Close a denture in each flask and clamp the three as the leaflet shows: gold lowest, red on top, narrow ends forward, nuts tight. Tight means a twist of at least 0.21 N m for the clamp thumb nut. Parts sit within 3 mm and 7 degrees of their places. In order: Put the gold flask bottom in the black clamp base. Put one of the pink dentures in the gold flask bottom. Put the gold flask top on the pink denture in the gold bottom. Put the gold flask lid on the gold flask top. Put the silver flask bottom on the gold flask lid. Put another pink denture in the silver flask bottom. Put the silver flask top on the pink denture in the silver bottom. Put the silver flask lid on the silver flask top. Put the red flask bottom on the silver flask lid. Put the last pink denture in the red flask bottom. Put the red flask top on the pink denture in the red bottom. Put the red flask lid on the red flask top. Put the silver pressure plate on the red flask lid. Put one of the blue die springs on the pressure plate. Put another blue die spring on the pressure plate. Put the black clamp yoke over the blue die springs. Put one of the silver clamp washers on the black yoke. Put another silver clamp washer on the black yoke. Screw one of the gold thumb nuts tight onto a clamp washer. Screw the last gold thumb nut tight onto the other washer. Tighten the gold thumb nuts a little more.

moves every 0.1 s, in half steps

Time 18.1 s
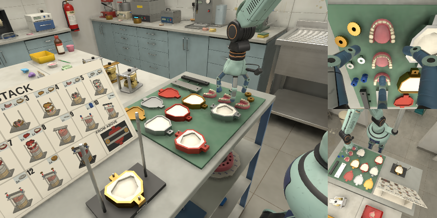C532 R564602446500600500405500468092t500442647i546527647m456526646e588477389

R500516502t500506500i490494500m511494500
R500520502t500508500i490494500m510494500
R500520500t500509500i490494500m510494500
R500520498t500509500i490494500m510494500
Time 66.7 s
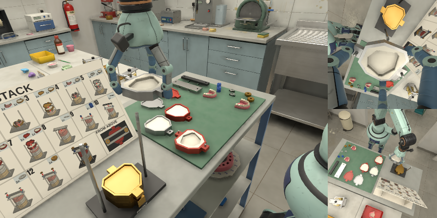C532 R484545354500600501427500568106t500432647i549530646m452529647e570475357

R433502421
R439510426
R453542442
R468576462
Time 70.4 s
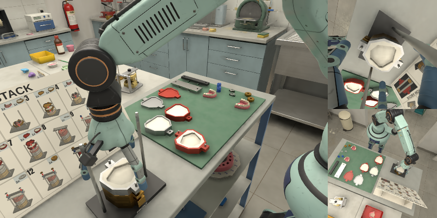C532 R469588335500600501425500567138t500421646i565539647m435538647e547491349

R500402500
R502396500
R500394498
R500394498
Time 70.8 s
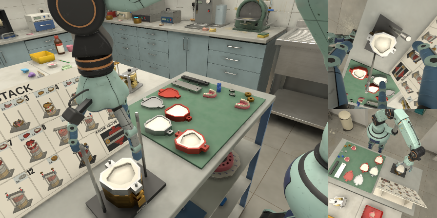C532 R469563335500600501425500567135t500425647i565538647m435538647e553486349

R503398504500498500500
R518422531500492500500
R537456559500486498500
R547490576500482498500
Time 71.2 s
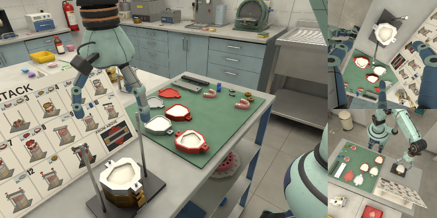C532 R474549344500600500421500561135t500425647i565537647m435538647e559482352

R550516583500480500500
R554526585500480500500
R556526584500480498500
R558528586500478498500
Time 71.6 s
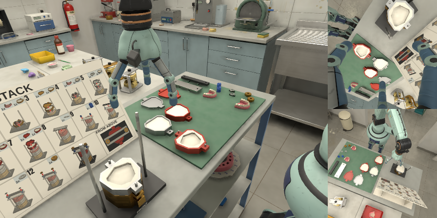C532 R486555362500600500412500547135t500425647i565537647m435538647e570476359

R556528588502480500500
R556530588502480500500
R554532583500478498500
R556532586500478498500
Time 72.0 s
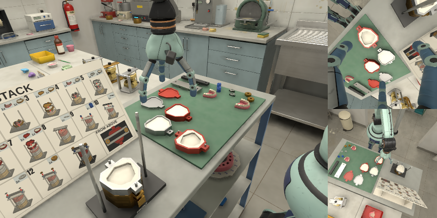C532 R499561381500600500405500532135t500425647i565537647m435538647e579473363

R557532590502480500500
R558532588502480500500
R558534586502480498500
R556534586502478498500
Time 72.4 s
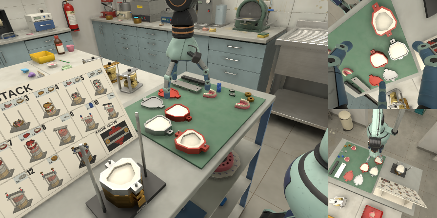C532 R510568398500600500402500519135t500425647i565537647m435538647e584471367

R556532588502478498500
R555530590502480500500
R557532590500480500500
R556532586502480498500
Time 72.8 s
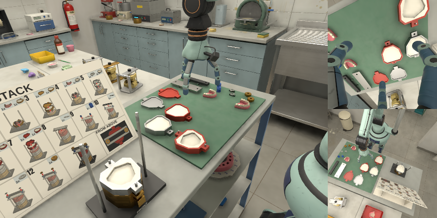C532 R524576420500600499400500501135t500425647i565537647m435538647e585472372

R556536584502478498500
R556534582502478498500
R558530584502480500500
R558530586502480500500
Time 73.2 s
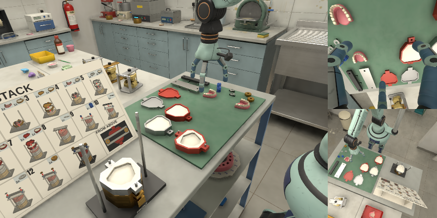C532 R537583438499600500401499485135t500425647i565537647m435538647e584475380

R554534587502480498500
R552538587500480498500
R551542579500480498500
R537550555502486500500
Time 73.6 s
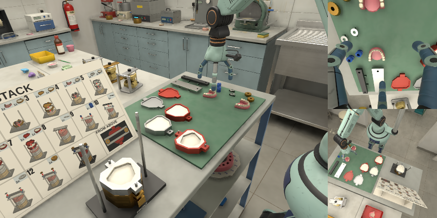C532 R547590454500600499404500471135t500425647i565537647m435538647e583480391

R520554531502492500500
R508546513
R503530506
R502516502
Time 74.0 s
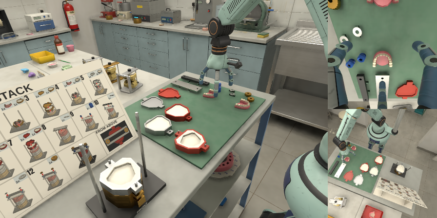C532 R550600459500600500405500468135t500425647i565537647m435538647e581484398

R500504500
hold
hold
R498502500t500511500i490494500m510494500
hold
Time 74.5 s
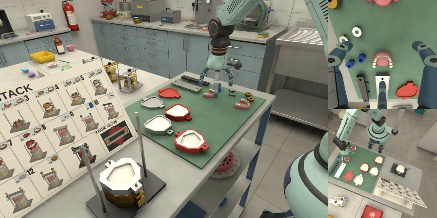C532 R550601459500600500405500468131t500427647i564536647m437537647e581484398

R498502498t500510500i490494500m509495500
R498504498t500505500i490494500m509495500
R500508500t500504500i490494500m510494500
R500512500t500504500i490494500m509495500
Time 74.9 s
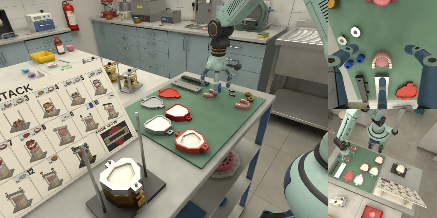C532 R550602459500600500405500468103t500438647i550529647m449529647e581485398

R500516500t500506500i490494500m510494500
R500520500t500508500i490494500m510494500
R500522500t500509500i490494500m510494500
R500520500t500509500i489494500m510494500
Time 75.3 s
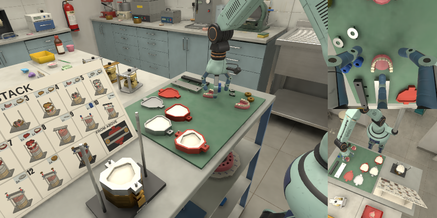C532 R550606459500600500405500468080t500446647i539522647m461523647e580486400

R500516498t500508500i489494500m511494500
R498514498t500511500i489494500m511494500
Rt500512500i489494500m511494500
Rt500512500i491495500m510494500
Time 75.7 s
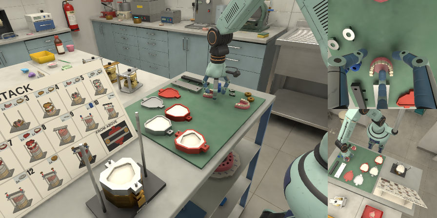C532 R549609458500600500405500468053t500459647i526515647m473516647e579487401

Rt500513500i495497500m505497500
Rt500513500i497498500m505497500
Rt500503499i496498499m504498499
Rt500505498i491495497m509495497
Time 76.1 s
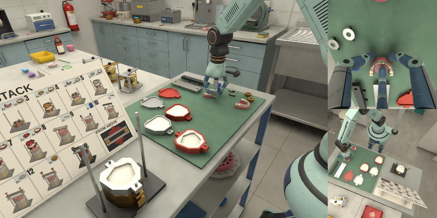C532 R549609458500600500405500468034t500473647i520512647m480512647e579487401

Rt500504499i497498499m503498499
R502500502t500509498i494497497m506496497
R503500504t500502500i504503501m496502501
R504502502t500501501
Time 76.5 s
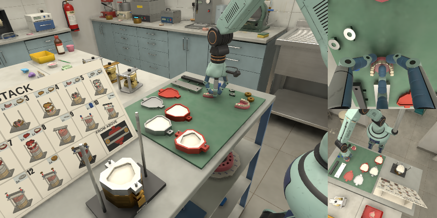C532 R550609459500600500405500468022t500478645i515509644m485509645e579487401

Ri505503502
R500500500t500500501
hold
Rt500505500i497498500m504498500
hold
